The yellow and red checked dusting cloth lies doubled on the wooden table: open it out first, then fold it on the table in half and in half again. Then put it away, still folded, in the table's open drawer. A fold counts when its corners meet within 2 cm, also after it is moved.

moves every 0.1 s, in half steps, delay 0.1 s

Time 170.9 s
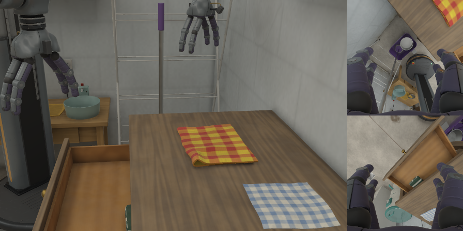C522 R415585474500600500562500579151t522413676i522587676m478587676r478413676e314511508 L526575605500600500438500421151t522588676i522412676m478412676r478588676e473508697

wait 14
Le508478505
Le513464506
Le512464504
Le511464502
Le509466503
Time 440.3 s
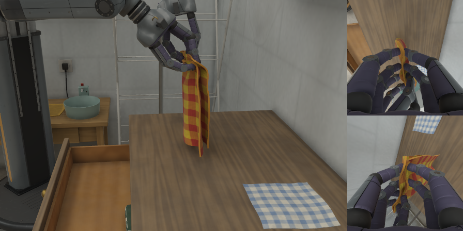C522 R513566498574567505441569459002t523492676i522513676m478510676r478490676e359529512 L511565519526597496597474499001t522502676i522481676m478482677r478503677e460500623

R533512495495490470500 L536508496505502478500t500480489i500531485m500532484r500470482
R525512494494494475500 L527508497502500482500t500477486i500535482m500537481r500466478
R514508496495496484500 L516504499501500490500t500474484i500540479m500541478r500461474
Lt500471481i500544474m500545473r500458469
Lt500468479i500547471m500548470r500454465
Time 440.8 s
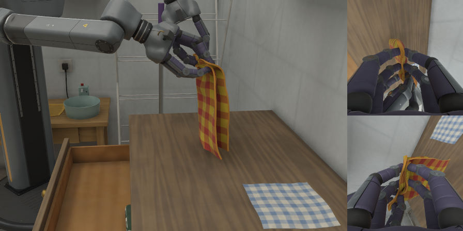C522 R521568496587548508461578451002t523492676i522513676m478510676r478489676e361540517 L519567518543590498590457497001t522502676i522482676m478482677r478504677e458500620

Lt500467477i500549469m500550468r500453463
hold
hold
hold
hold
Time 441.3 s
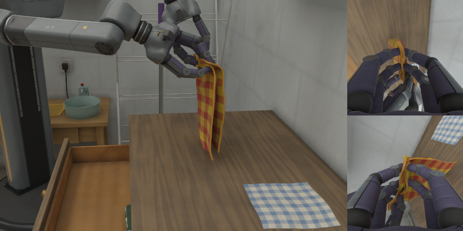C522 R521568496588547508462579451002t523492676i522513675m478510676r478489676e361540517 L519566518543590498590457497001t522502676i522482676m478483676r478503677e458500620

hold
hold
hold
hold
hold
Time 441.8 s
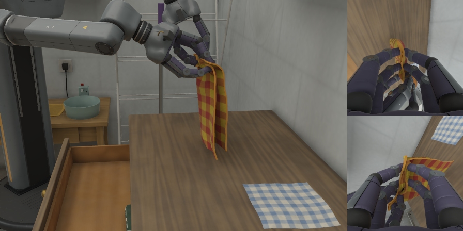C522 R521568497588547508462579451002t523492676i522513675m478510676r478489676e361540517 L520566518543590498590457497001t522502676i522482676m478483676r478503677e458500620

hold
hold
hold
hold
hold
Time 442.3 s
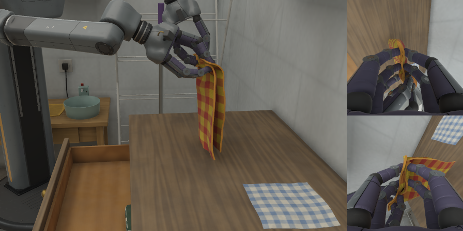C522 R521568497588547508462579451002t523492676i522513675m478510676r478489676e361540517 L520566518543590498590457497001t522502676i522482676m478483676r478503677e458500620

hold
hold
hold
hold
hold
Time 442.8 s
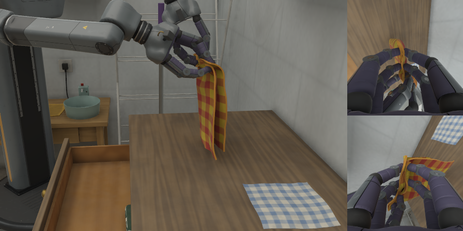C522 R521568497588547508462579451002t523492676i522513675m478510676r478489676e361540517 L520566518543590498590457497001t522502676i522482676m478483676r478503677e458500620

hold
hold
hold
hold
hold
